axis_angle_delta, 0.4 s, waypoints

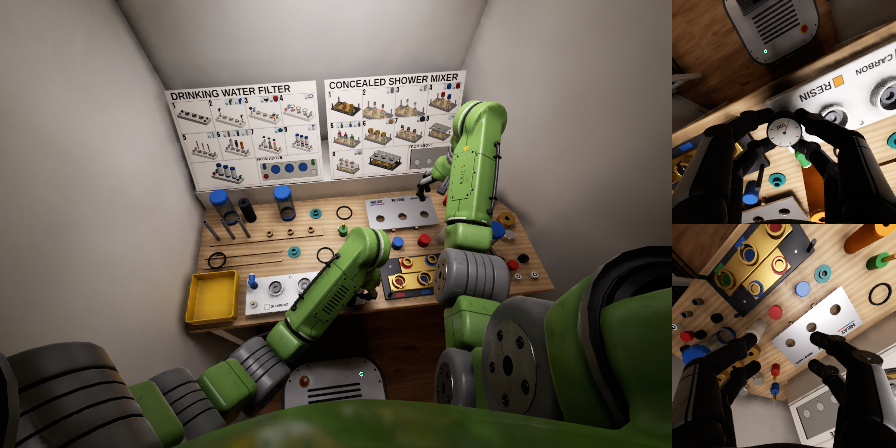R 512 -340 220, 0 0 -100, 63 78 0, 58, tips 18 -37 147, 18 37 147, -18 37 147, -18 -37 147. L 334 -98 85, 0 0 -100, 46 89 0, 20, tips 19 18 146, 18 -18 146, -18 -15 146, -18 16 146. Base. Camera 100 -10 839, 51 -6 -86, -12 -99 0

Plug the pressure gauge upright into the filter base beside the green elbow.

right position: 0.0 0.0 0.0; thumb: 0.0 0.0 0.0; index: 0.0 0.0 0.0; middle: 0.0 0.0 0.0; ring: 0.0 0.0 0.0
left position: 0.1 0.0 -1.0; rotation: -0.03 -0.08 -1.00 0.6; gripper: 0.5; thumb: -0.1 -0.9 -0.3; index: 0.2 1.3 -0.5; middle: 0.2 1.1 -0.4; ring: 0.2 -1.1 -0.4
base: 0.0 0.0 0.0
